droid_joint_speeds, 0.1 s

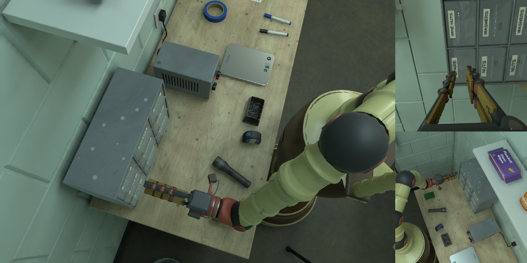R joints -53 21 50 90 -125 79 74, 596 389 252, 100 0 0, 0 0 -100, 26. Torso joints 355. Camera 444 487 1114, 8 -33 -94, -95 -30 2

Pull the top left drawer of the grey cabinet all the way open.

[0.15, 0.09, -0.05, -0.12, -0.13, -0.09, -0.04, 0.80, 0.000]
